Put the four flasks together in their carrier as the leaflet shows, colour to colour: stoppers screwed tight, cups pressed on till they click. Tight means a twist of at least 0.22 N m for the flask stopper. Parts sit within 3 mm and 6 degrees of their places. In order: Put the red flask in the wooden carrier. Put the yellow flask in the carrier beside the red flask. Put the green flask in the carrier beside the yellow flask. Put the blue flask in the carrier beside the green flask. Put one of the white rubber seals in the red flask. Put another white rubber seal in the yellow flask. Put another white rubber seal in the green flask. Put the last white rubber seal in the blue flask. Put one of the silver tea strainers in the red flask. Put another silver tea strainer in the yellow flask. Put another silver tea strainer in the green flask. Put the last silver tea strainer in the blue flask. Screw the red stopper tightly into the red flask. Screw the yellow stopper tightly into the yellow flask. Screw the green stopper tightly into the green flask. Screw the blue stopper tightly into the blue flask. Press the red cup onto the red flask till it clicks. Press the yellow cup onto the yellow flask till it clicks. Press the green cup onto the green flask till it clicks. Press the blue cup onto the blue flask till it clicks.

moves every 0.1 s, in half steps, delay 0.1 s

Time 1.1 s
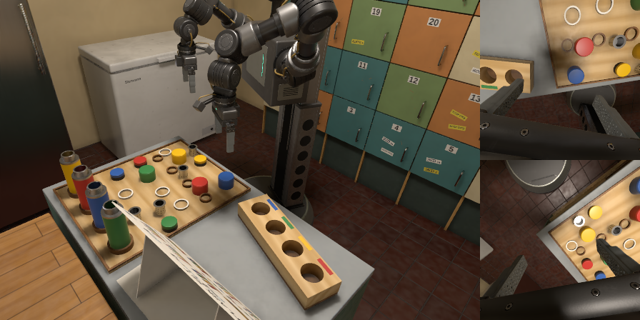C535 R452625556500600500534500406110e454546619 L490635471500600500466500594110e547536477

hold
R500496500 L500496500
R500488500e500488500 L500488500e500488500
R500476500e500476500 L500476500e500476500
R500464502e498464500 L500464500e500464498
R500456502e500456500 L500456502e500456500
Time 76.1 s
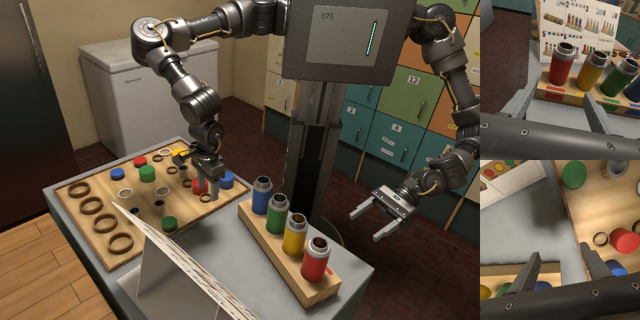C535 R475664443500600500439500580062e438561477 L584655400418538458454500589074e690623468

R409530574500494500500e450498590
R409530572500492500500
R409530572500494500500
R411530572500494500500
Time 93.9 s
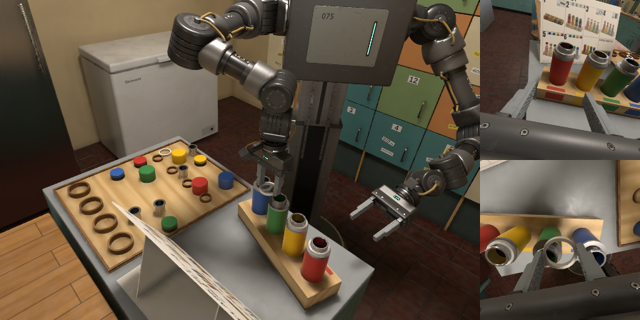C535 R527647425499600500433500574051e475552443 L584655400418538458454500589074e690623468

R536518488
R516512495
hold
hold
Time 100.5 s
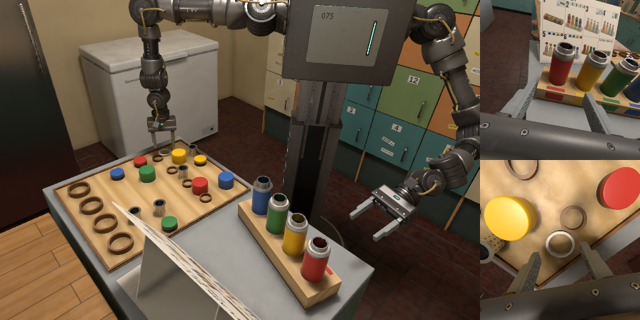C535 R425688540500600500402500478063e423556541 L584655400418538458454500589074e690623468

R500536500
R502520502
R500508500
hold
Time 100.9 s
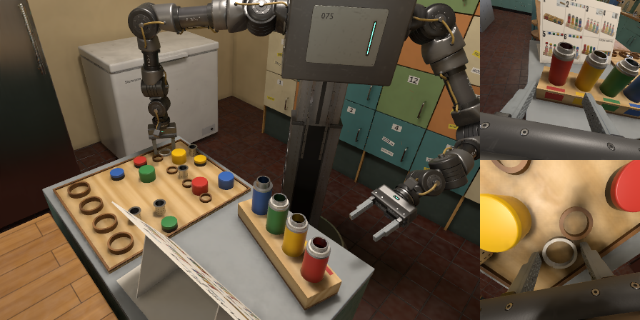C535 R425694540500600500402500478063e423561537 L584655400418538458454500589074e690622468

R500500500500500500460
R500498500500500500460
R500498500500500500460
R500500500500500500460
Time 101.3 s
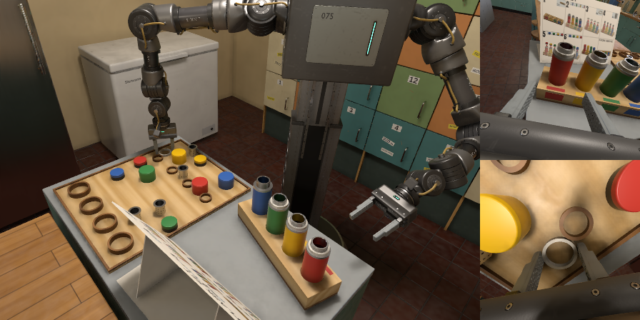C535 R425694540500600500402500479051e423561537 L584655400418538458454500589074e690623468

R502496500500500500490
R500478500500500500490
R500458500500500500490
R500442500e502442536 Le502500500
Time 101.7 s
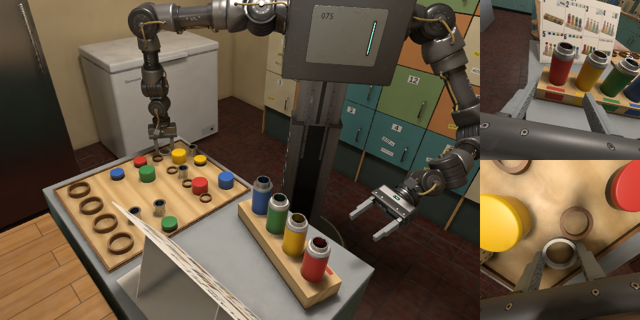C535 R425691539500600500402500479051e423557540 L584655400418538458454500589074e690623468

R502440500
R500456502
hold
R500498498
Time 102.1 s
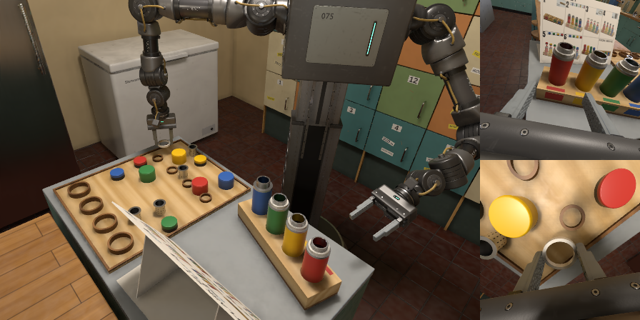C535 R425681540500600500402500478051e424549545 L584655400418537458454500589074e690623468

hold
hold
hold
hold
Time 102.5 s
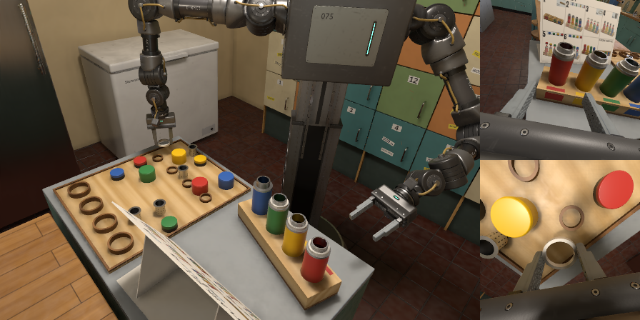C535 R425682540500600500402500478051e424549545 L584655400418538458454500589074e690623468

R509490486
R519478469500504500500
R532464447500506500500
R543452432500510500500
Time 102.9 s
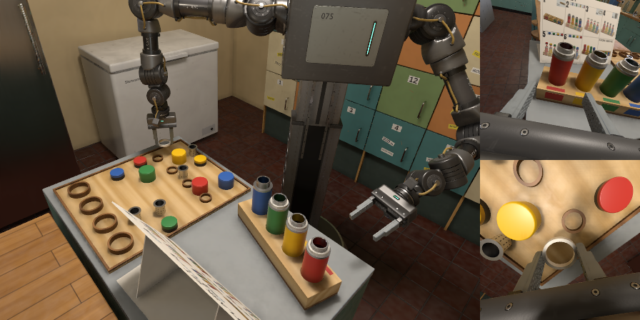C535 R426680537500600500402500479051e424548545 L584655400418538458454500589074e690623468

R555446418500512500500
R558444409500512500500
R562450403500514498500
R564458401500514498500
